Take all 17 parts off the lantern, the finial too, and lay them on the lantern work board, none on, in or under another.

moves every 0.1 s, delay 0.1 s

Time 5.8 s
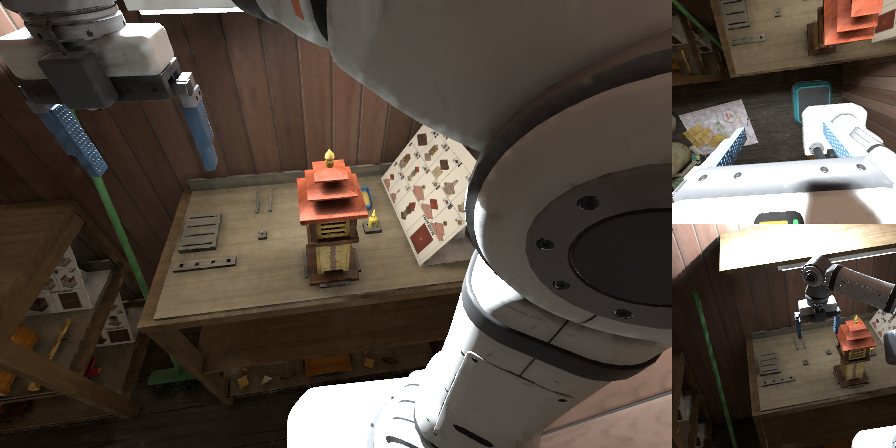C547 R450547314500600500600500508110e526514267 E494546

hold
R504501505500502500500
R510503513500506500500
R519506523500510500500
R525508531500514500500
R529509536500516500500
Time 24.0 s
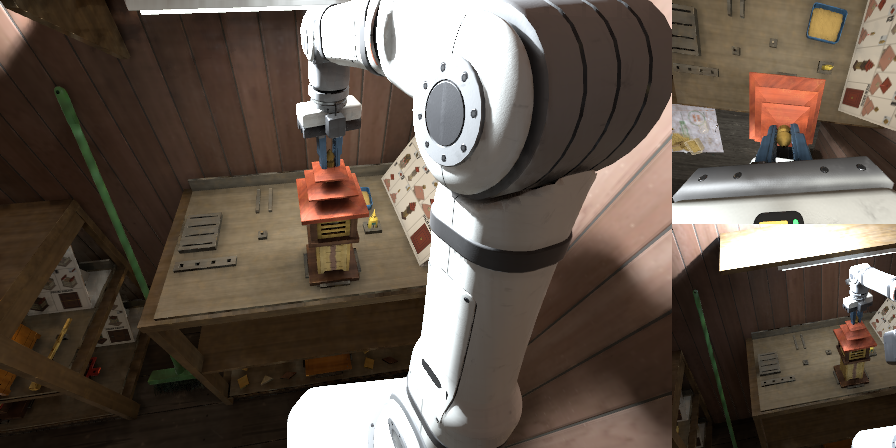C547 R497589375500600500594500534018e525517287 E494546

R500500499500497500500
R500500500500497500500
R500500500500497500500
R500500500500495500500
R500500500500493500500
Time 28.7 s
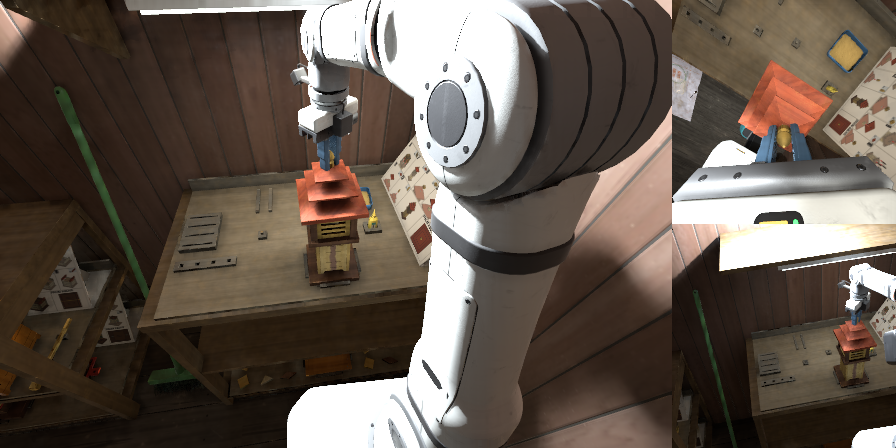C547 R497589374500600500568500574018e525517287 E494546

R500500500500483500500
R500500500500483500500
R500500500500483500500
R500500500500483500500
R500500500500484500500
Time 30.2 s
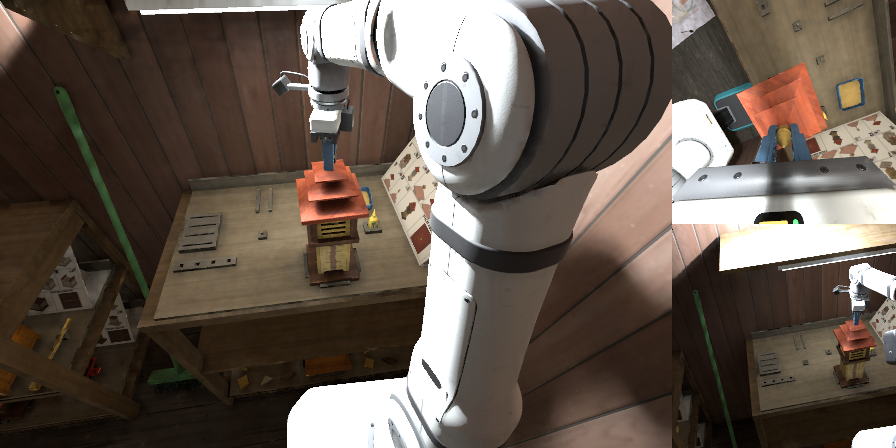C547 R497589375500600500517500599018e525517287 E494546

R500500500500486500500
R500500500500484500500
R500500500500483500500
R500500500500483500500
R500500500500485500500
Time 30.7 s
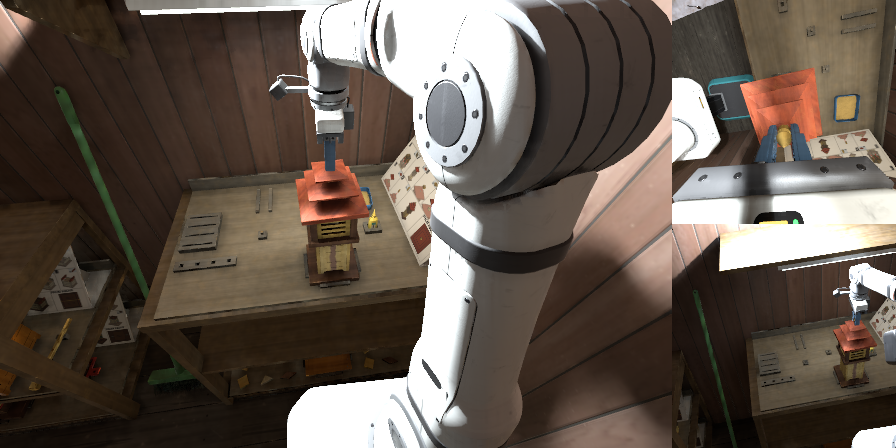C547 R497589374500600500493500600018e525517287 E494546

R500500500500491500500
hold
hold
R500500500500496501500
R500500499500485501500
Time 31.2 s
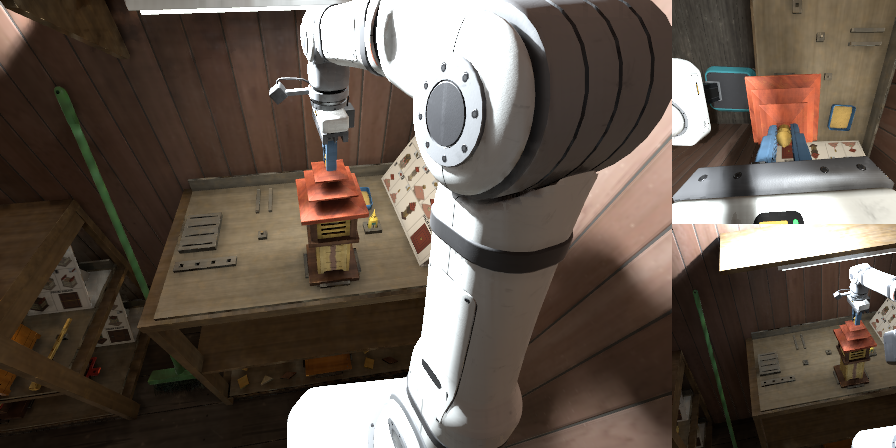C547 R497589375500600500479500598018e525517287 E494546

R500500499500474500500
R500500500501468500500
R500500500500466500500
R500500500500466500500
R500500500500467500500
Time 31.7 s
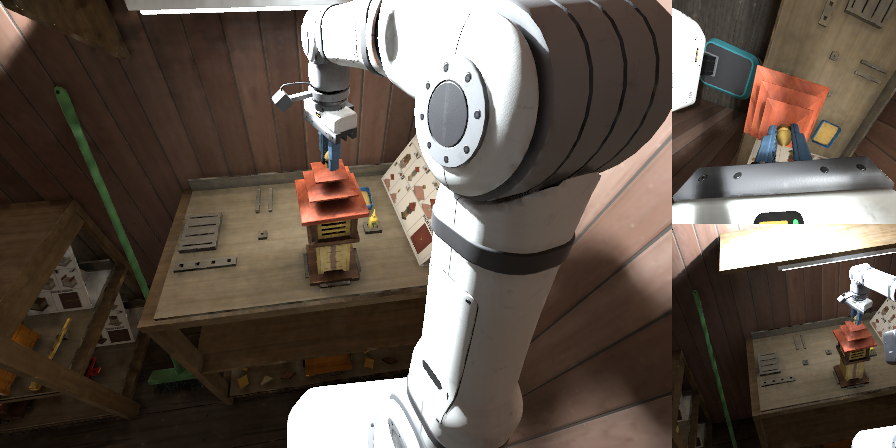C547 R497589375499600500441499581018e526517287 E494546

R500500500500467500500
R500500499500467500500
R500500499500470500500
R500500499500482500500
hold
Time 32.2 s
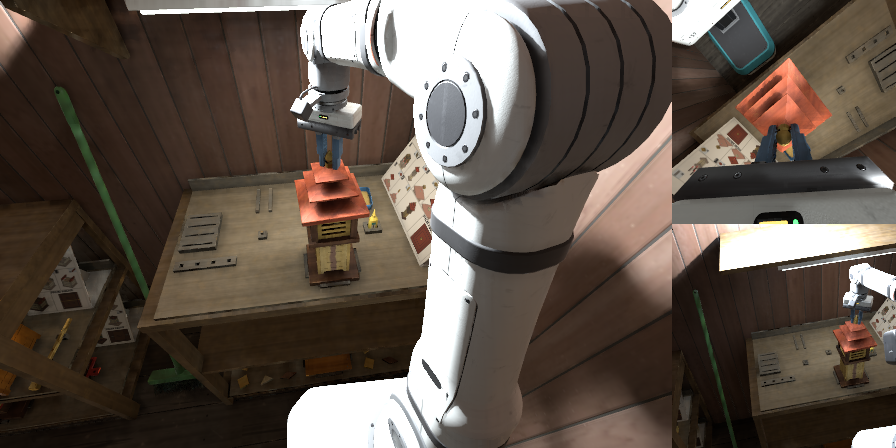C547 R497589374499600500407500537018e525517287 E494546

hold
R500499500
R500498500
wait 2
R500497499
hold
